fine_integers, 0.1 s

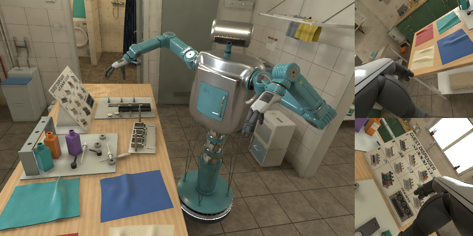R 400 -597 214, 14 -19 -97, 96 -20 18, 96, tips 15 -12 123, 21 106 124, 4 106 125. L 410 392 332, 0 0 -100, -100 0 0, 96, tips 15 12 123, 21 -106 124, 4 -106 125. Base. Camera 1119 664 740, -64 -59 -49, -71 70 8
39970,-59739,21418,22711,18127,-152,9600,1512,-1202,12308,2120,10571,12422,405,10627,12528,40969,39231,33163,22224,-22195,-31,9600,1507,1198,12309,2121,-10565,12425,405,-10618,12530,0,0,0

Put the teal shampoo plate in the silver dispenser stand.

36333,-60684,21841,25651,16491,-45,9600,1501,-1190,12311,2123,10560,12426,403,10614,12531,40978,39263,33185,22227,-22190,-44,9600,1507,1198,12309,2121,-10565,12425,405,-10618,12530,15,-29,1
